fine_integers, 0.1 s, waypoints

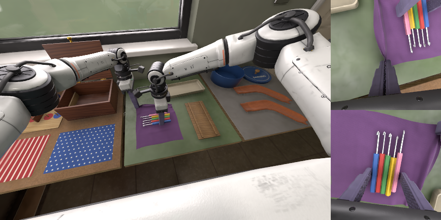R 472 -45 18, 0 0 -100, 100 2 0, 70. L 567 76 24, -21 -10 -97, -98 3 21, 2. Base. Head -10 52. Camera 144 -13 495, 61 -11 -79, -17 -98 0
47157,-4455,1807,-21955,-22466,-72,7012,56718,7564,2404,20488,-20792,-1087,179,0,0,0,-1757,9077

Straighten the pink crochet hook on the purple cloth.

47623,-4484,1740,-21989,-22503,44,6414,56715,7566,2402,20485,-20788,-1093,0,36,13,7,-1925,9025
